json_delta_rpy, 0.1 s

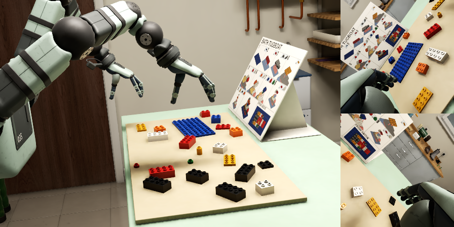R 555 91 192, 0 0 -100, 100 0 0, 81, tips 13 -10 103, 18 89 104, 3 89 105, -11 90 102. L 350 440 137, 0 0 -100, -100 0 0, 81, tips 13 10 103, 18 -89 104, 3 -89 105, -11 -90 102. Base. Camera 496 -1109 490, 0 96 -27, 100 -2 -8

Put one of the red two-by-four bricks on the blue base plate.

{"left": {"grip": 0.97, "index": {"index_x": -2.0, "index_y": 0.0, "index_z": 0.0}, "middle": {"middle_x": 0.0, "middle_y": 18.0, "middle_z": -5.0}, "ring": {"ring_x": 0.0, "ring_y": 19.0, "ring_z": 1.0}}}
